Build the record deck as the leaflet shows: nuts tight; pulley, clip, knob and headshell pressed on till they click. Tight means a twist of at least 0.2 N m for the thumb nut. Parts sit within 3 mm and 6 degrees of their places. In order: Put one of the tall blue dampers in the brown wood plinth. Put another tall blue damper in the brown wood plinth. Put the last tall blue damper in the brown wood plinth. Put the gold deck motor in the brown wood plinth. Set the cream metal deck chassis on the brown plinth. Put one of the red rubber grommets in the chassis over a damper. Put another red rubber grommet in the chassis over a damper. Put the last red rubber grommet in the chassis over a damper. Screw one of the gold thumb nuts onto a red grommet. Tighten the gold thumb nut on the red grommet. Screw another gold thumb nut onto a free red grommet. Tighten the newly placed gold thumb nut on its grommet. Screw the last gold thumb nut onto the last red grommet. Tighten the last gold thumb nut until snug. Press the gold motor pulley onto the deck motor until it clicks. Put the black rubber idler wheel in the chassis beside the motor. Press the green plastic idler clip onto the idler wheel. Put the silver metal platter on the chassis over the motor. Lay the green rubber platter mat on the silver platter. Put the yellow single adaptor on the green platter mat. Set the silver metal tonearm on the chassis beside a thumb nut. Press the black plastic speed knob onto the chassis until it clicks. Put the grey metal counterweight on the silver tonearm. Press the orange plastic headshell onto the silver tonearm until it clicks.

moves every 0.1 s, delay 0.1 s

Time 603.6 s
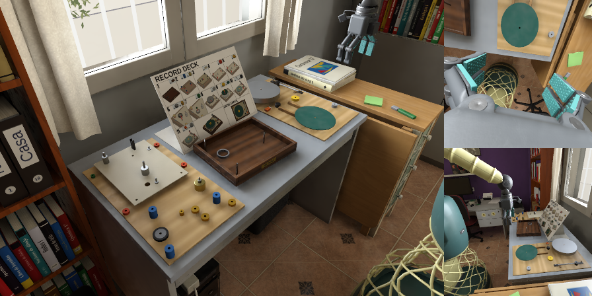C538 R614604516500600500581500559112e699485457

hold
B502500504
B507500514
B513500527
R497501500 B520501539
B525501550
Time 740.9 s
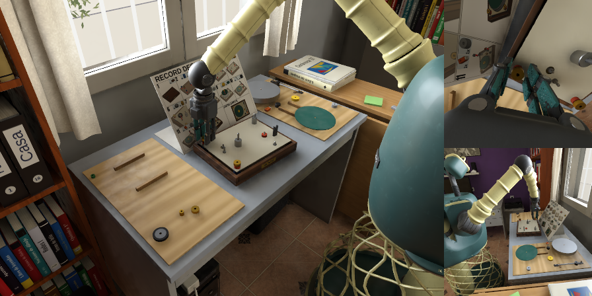C538 R481659478500600500579500439032e568527513

R501500499500464500500
R501500500500451500500e502521530
R500500500500448500500
R499500500500448500500e502523527
R499500499500448500500
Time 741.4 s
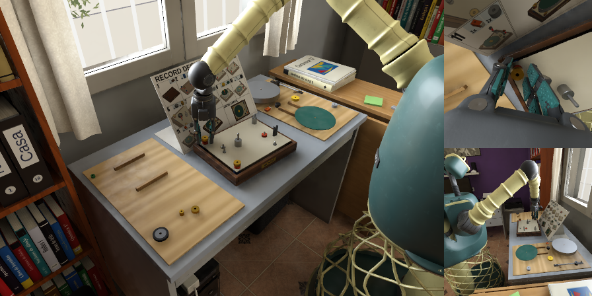C538 R481659478500600500598500521032e570537528

R500500500500448500500e501523523
R500500500500448500500
R500500500500448500500e501521519
R500500499500448500500e501521518
R500501499500448500500e500520515
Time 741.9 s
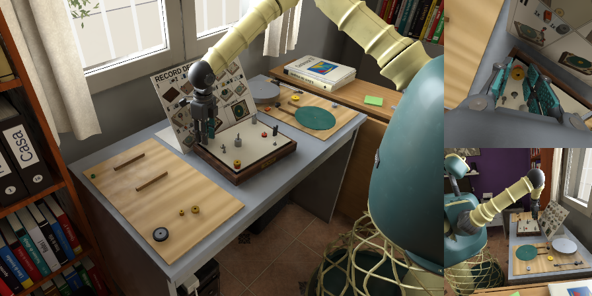C538 R481659478500600500543500590032e570546537

R500500500500448500500e500519514
R500500500500448500500
R500500500500448500500e500517511
R500500499500448500500e500519511
R501500499500448500500
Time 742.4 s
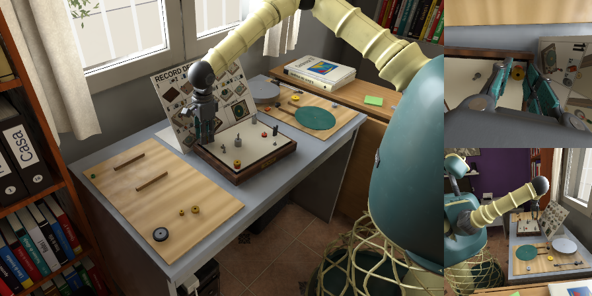C538 R481660478500600500439500579032e571559546

R500500500500448500500e500515508
R500500499501448500500
R500500500500449500500e500515507
R501500500500450500500
R500500500500450500500e501513507
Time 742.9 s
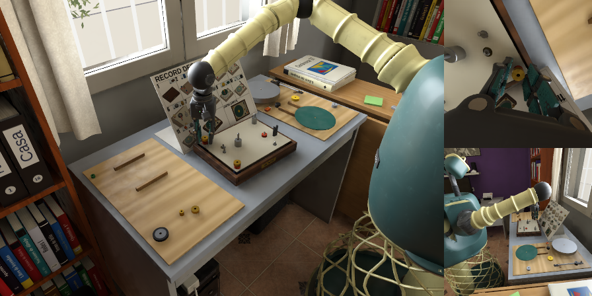C538 R481660478500600500400500492032e571566550

R500499499500450500500
R500500499500451500500e500511505
R500500499500451500500e500514506
R500501500500450500500
R500500500500450500500e501511505
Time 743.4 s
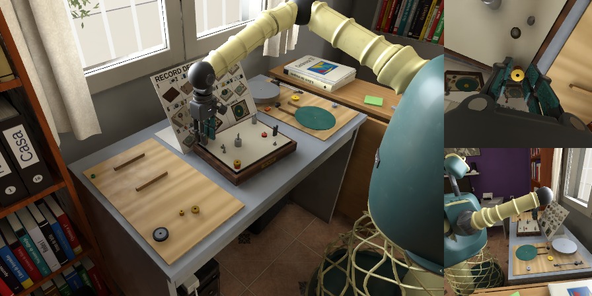C538 R481660478500600500449500414032e571572553

R500500499500457500500
R500500500500476500500
R500499500500493500500
hold
R500500499500500500468
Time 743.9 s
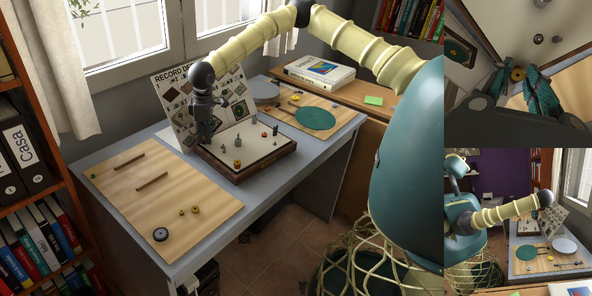C538 R481659478500600500488500401032e571575554

hold
hold
hold
hold
hold
R500500500500522500500e500497499
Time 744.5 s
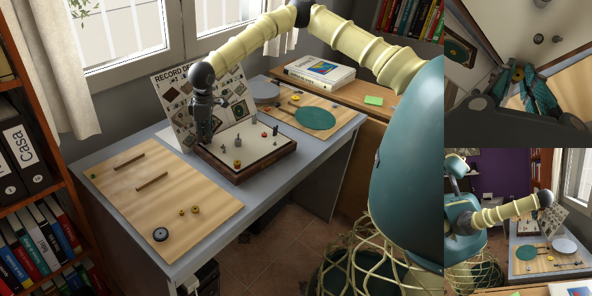C538 R481660478500600500488500401020e571575553

R500499500500543500500
R500499500500549500500e501490497
R500499500500549500500
R500499500500550500500e500490496
R500499500500550500500
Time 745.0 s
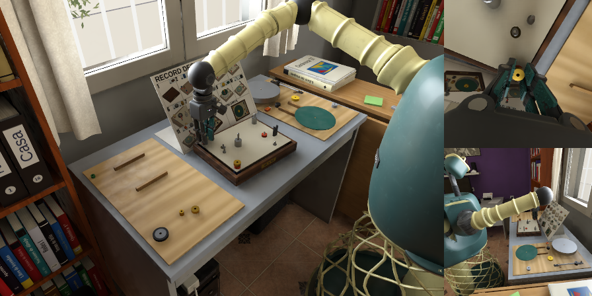C538 R481660478500600500426500432019e571570552

R500500500500550500500e500489495
R500500500501550500500e500490495
R500500500501550500500
R500500500500551500500e500486493
R501500500500552500500e500486493
